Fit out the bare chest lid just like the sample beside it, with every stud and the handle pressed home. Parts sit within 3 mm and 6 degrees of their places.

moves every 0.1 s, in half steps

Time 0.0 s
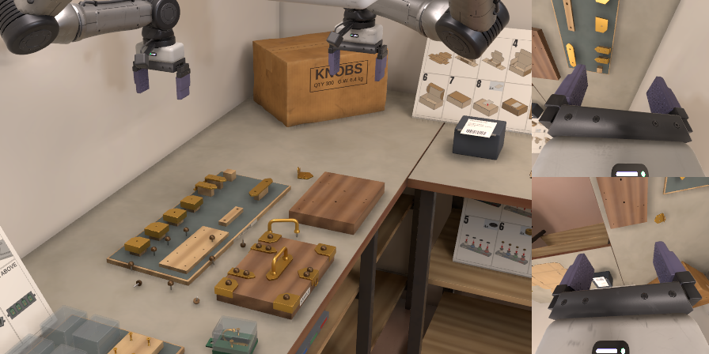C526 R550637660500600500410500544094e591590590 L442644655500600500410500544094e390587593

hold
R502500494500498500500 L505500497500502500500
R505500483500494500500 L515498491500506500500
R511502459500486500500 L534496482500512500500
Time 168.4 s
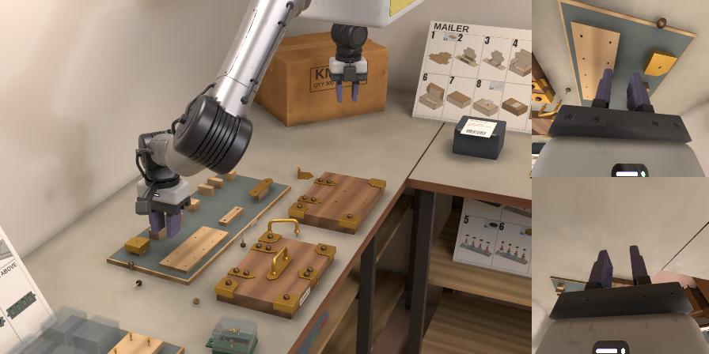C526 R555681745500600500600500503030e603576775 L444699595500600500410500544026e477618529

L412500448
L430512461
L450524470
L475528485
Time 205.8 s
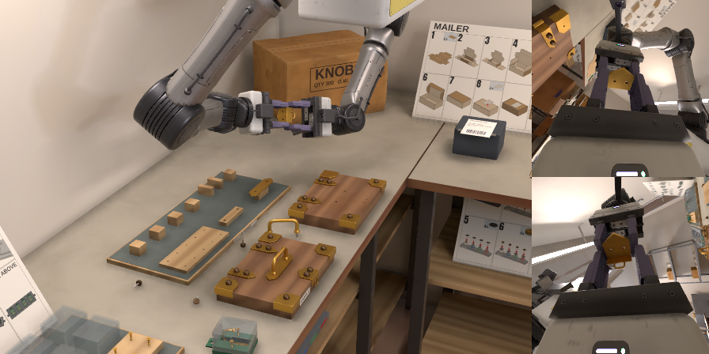C526 R512665673421473446501589453043e581624751 L510666675579528555498412547035e455626575

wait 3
R505502505
R512504509
R525508517501500498500 L497500497
R533510525501500496500 L494500492499500502500
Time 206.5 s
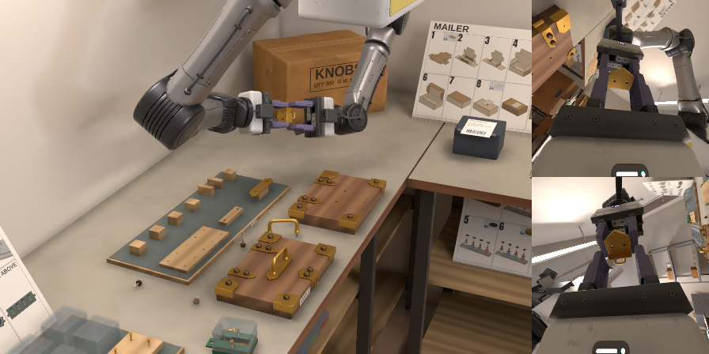C526 R515666675421473446502589454043e582623752 L510666675579528555499412547035e455626574

R533512531503502488500 L500506484494498507500
R528512536508504479500 L514516477488498515500e469476500
R524512542510506471500 L531528475482498522500e458466520
R521512545511508468500 L545536477478498527500e456464542
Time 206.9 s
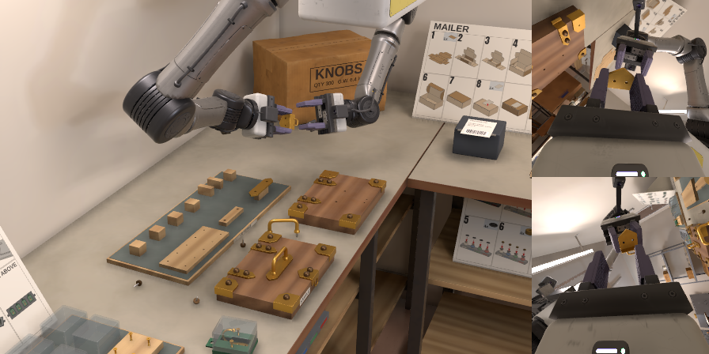C526 R521668682416487447513590457043e589617758 L512669670575540553507416554035e450622575

R520512542511508468500 L549536478478498527500e470476544
R521512539508508469500 L546532475481498524500e506508516
R521510537508508471500 L544532474481498524500e543540486
R522510541511508468500 L548538475478496527500e563554481
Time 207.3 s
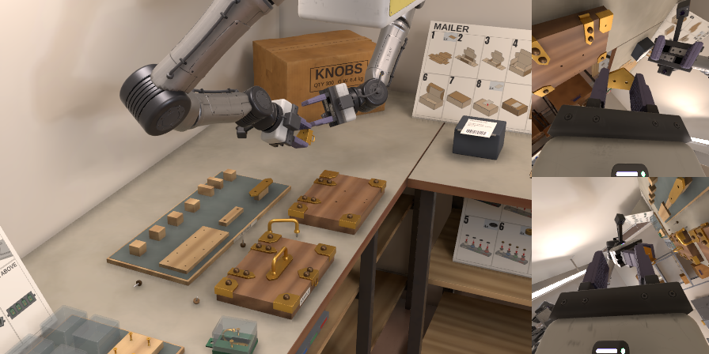C526 R526671691413510452531587462043e596608763 L522676665565561546521427566035e450623579

R525512546512508464500 L551542478475496531500e567556491
R527512548512508464500 L551542478475496531500
R527512548512508464500 L550542474475496531500
R525514548512510464500 L551542472475496533500
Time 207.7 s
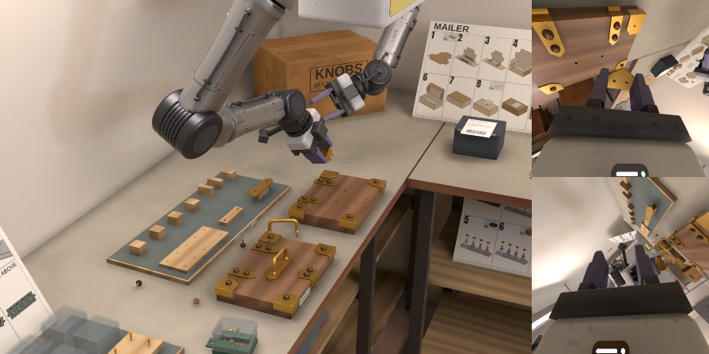C526 R531673701417537459551579467043e602598767 L533685660548580535533446578035e464633579

R527514548512510462500 L551540472475496533500
R529512549512508462500 L551540472475498531500
R528510551512508464500 L551538470475498531500
R526510552512510464500 L549536469475498531500
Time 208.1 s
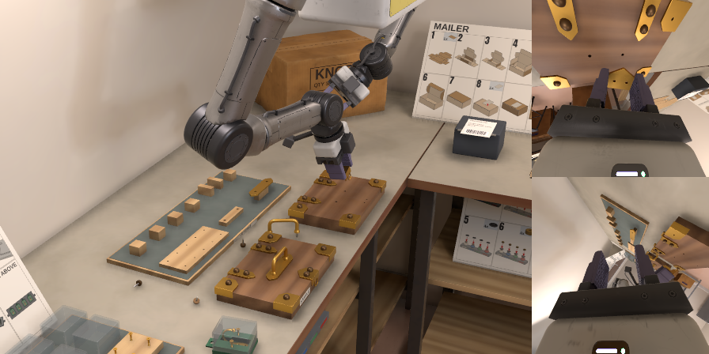C526 R537676712428562469569565469043e606588770 L544694654526594520541470586035e478641584

R528510551512510464500 L549534469477498531500
R529510549512508462500 L547534471477496531500
R529510549512508462500 L543530476479496525500
R530510551512510462500 L532520481485498519500
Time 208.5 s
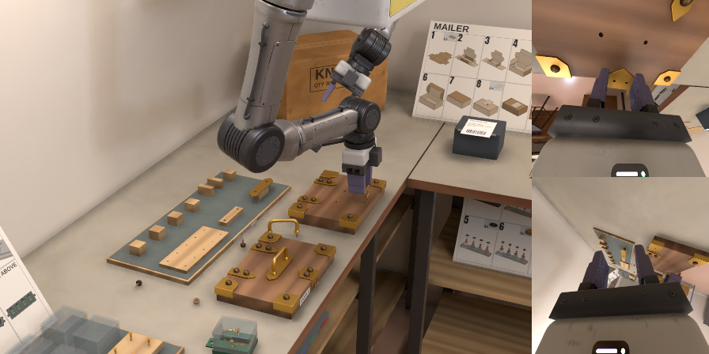C526 R543678722446581479583547469043e604580774 L554701648505600505542494590035e493646590

R530510551512510462500 L517510490491500510500
R531510549512508462500e484474512 L506504493
R532508545510508463500 L502502499498500501500
R533508546512510462500
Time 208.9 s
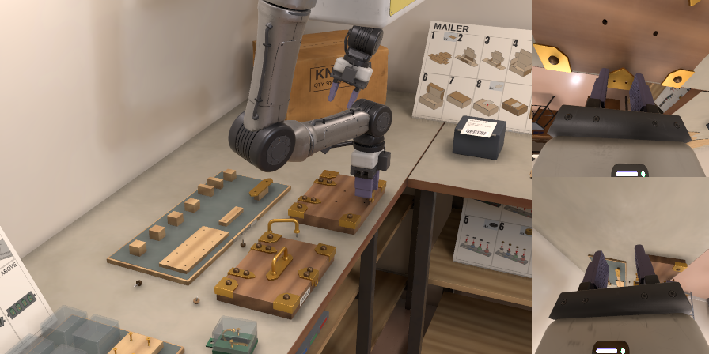C526 R549679733469594489590526466043e602574776 L557703646500600500542500591035e497646592

R536508545512510462500
R532506544512508464500 L500498500
R527504540508508469500
R520504528506506477500 L500500500
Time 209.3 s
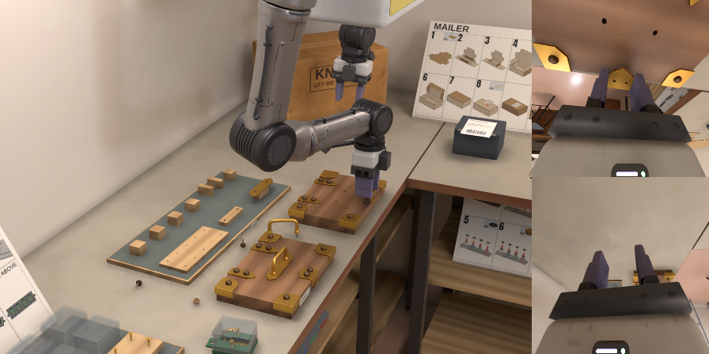C526 R556681742494600498592505461043e600573777 L557702646500600500542500591035e497646592

R511502515504502486500
R503502505502500494500
hold
R500500500
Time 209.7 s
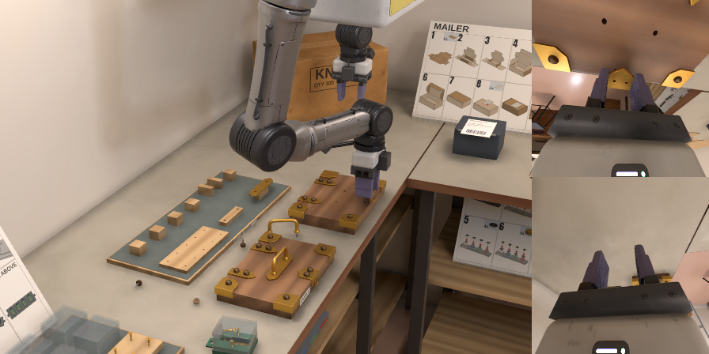C526 R558681744500600500592500461043e600573777 L557703646500600500542500591035e497646592

hold
hold
L500506500502500501500
L500512500
L500518500
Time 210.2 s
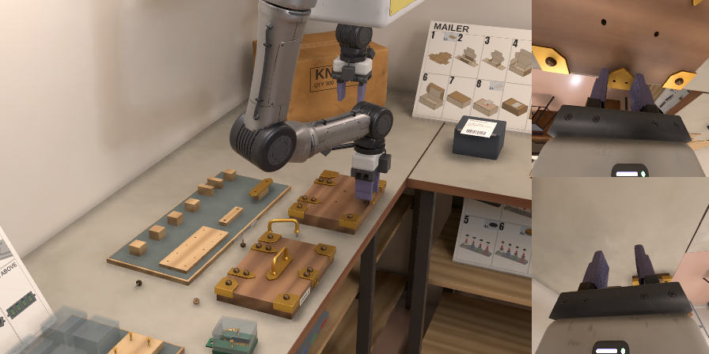C526 R558681744500600500592500461043e600573777 L557704646500600501542500591035e497646592

L499518502
L499516502502498499500
L498512501
L498506501500500500500
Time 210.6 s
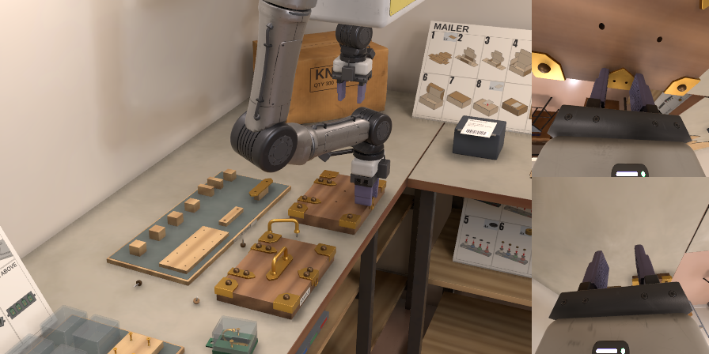C526 R558681744500600499592500461043e600573777 L557708646500600502542498591035e498646592

L498502501500500500514
L499500502500500500509
hold
hold
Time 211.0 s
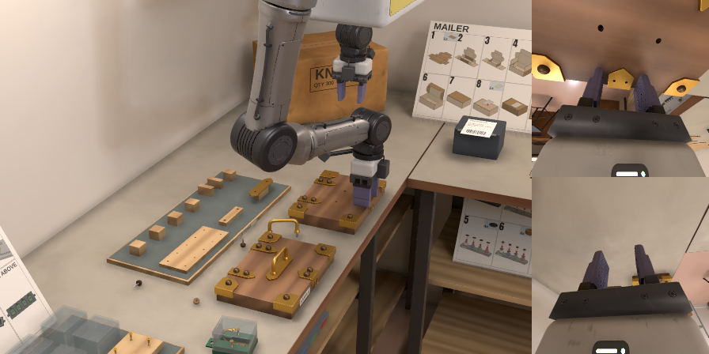C526 R558681744500600500592500461043e600573777 L556708647500600501542499591049e498646592

hold
hold
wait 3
L500492500
L497484497500500500473
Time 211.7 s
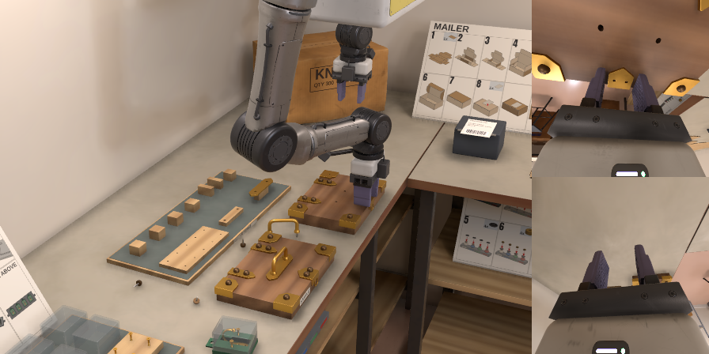C526 R558681744500600500592500461043e600573777 L557707647500600501542499591044e497646592

L482478491500496500500
L466476481500492500500
L442480468500488500500
L424486457500486500500
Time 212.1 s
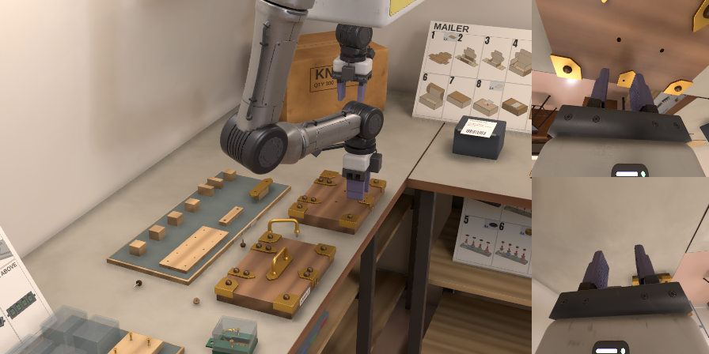C526 R558681744500600500592500461043e600573777 L550702643500600502537498593030e491645586

L411490452500484500500
L409492451500482500500
L410492450500480500500
L410494448500480500500
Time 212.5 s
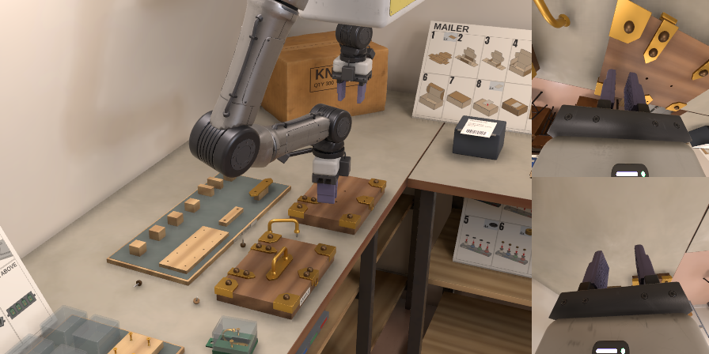C526 R558681744500600499592500461043e600573777 L531700633500600502524498597017e478639571

L410492448500482500500
L412490448500482500500
L414488451500482500500
L413488452500482500500
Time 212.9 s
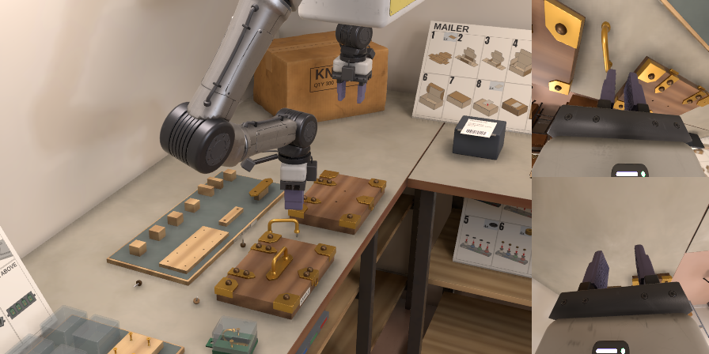C526 R558681744500600499592500461043e600573777 L512698622500600502511498599017e468629556

L413490452500482500500
L414494451500482500500
L419500454500484500500
L430508461500486500500
